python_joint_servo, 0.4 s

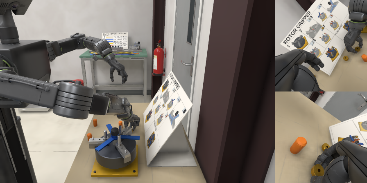R joints 84 20 -116 90 66 -27 27, 509 38 13, 0 0 -100, 51 86 0, 19, tips 13 21 105, 21 53 106, 5 53 105, -8 34 49, -18 34 44. L joints 104 75 -102 132 72 -58 38, 443 220 213, 0 0 -100, -90 43 0, 55, tips 13 -5 104, 20 -73 106, 6 -73 105, -8 -34 56, -18 -33 50. Torso joints 731. Base. Camera 535 -759 542, 1 93 -38, 100 -2 -1
right.servo_j([1.473, 0.344, -2.025, 1.569, 1.156, -0.473, 0.468])
right.gripper.move(0.019)
right.move_thumb(0.013, 0.021, 0.105)
right.move_index(0.021, 0.053, 0.106)
right.move_middle(0.005, 0.053, 0.105)
right.move_ring(-0.008, 0.034, 0.049)
right.move_little(-0.018, 0.034, 0.044)
left.servo_j([1.822, 1.314, -1.774, 2.312, 1.260, -1.016, 0.664])
left.gripper.move(0.055)
left.move_thumb(0.013, -0.005, 0.104)
left.move_index(0.020, -0.073, 0.106)
left.move_middle(0.006, -0.073, 0.105)
left.move_ring(-0.008, -0.034, 0.056)
left.move_little(-0.018, -0.033, 0.050)
torso.move(0.731)
base.move(0.000, 0.000, 0.000)

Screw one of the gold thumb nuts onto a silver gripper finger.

right.servo_j([1.535, 0.394, -2.006, 1.657, 1.166, -0.516, 0.483])
right.gripper.move(0.004)
right.move_thumb(0.014, 0.036, 0.101)
right.move_index(0.019, 0.044, 0.103)
right.move_middle(0.005, 0.046, 0.102)
right.move_ring(-0.008, 0.035, 0.048)
right.move_little(-0.018, 0.034, 0.043)
left.servo_j([1.822, 1.314, -1.774, 2.313, 1.260, -1.017, 0.665])
left.move_index(0.020, -0.074, 0.106)
left.move_middle(0.005, -0.073, 0.105)
